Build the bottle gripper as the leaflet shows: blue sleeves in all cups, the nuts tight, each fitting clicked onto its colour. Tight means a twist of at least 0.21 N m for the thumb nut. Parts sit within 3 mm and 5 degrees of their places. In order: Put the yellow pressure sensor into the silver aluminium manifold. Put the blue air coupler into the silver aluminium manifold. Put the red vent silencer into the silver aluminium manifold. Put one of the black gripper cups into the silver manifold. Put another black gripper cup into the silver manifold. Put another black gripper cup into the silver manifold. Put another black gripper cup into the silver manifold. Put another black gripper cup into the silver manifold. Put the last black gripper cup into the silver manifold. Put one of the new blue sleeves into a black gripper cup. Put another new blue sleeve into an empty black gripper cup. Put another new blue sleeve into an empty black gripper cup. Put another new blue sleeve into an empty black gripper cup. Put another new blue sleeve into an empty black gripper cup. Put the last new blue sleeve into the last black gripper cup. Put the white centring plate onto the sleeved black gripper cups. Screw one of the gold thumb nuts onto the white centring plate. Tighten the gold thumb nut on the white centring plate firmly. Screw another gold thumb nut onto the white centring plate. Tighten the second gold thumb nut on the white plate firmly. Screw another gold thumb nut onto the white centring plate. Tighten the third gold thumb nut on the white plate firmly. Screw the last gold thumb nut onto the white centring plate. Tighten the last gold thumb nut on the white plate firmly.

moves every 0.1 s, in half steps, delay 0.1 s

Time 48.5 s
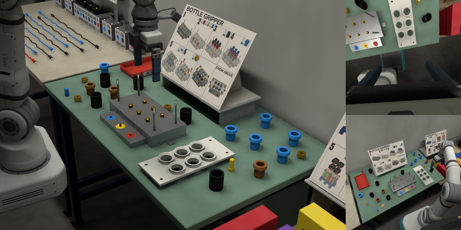C530 R482640552500600500546500411110e390582562

hold
R500496500
R500488500e500488500
R500476500e500474500
R500464500e500460500
R500454500e500456500
R500444500e500454500
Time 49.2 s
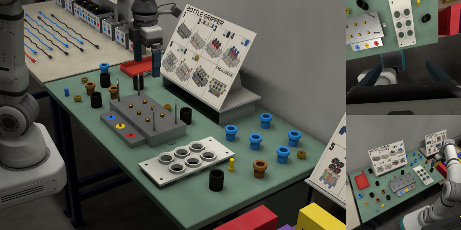C530 R482634552500600500546500411110e390576562

R500444500e500454500
R500448500e500454500
R500452500e500454500
R500454500e500454500
R500454500e500454500
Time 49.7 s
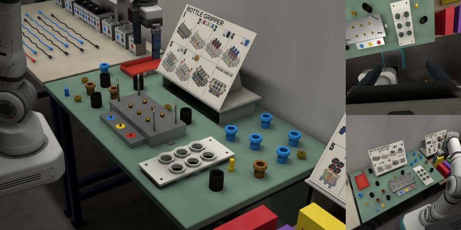C530 R482620552500600500546500411110e390564562

R500454500e500454500
R500454500e500454500
R500456500e500454500
R500456500e500454500
R500456500e500454500
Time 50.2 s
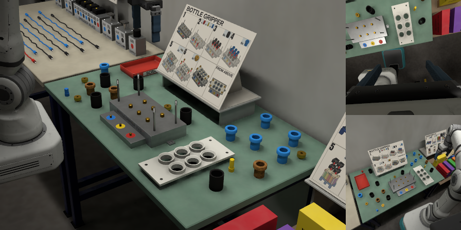C530 R482609552500600500546500411110e390552562

R500456500e500454500
R500454500e500454500
R500454500e500454500
R500456500e500454500
R500466500e500454500
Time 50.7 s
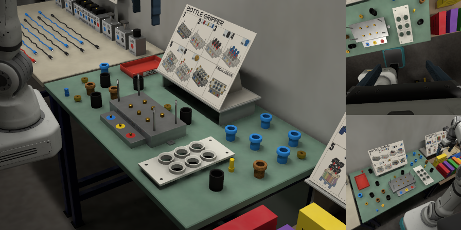C530 R482597552500600500546500411110e390540562

R500478500e498468500
hold
hold
R502496500500500500460
R510488500500500500460
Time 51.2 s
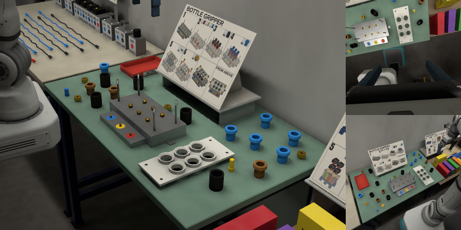C530 R482594552500600500546500411110e390536562

R525482501500500500460
R558484503500498500460
R589494504500498500460
R610506504500498500460
R614512505500498500466
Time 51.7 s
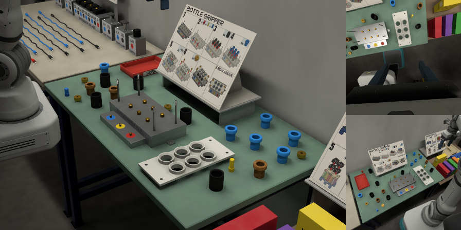C530 R496591553500600500546500411066e406539561

R614514505
R614516505500498500500
R616520504
R614522505500498498500
R608532504502498498500
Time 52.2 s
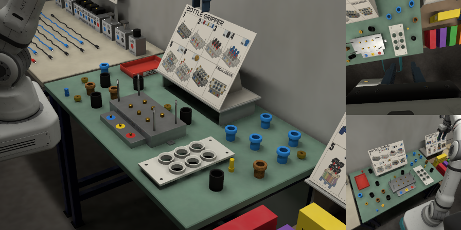C530 R525595554499600500548500412037e437553560

R601546504502496498500
R587570503
R569588505
R542602503500498498500
R521608501
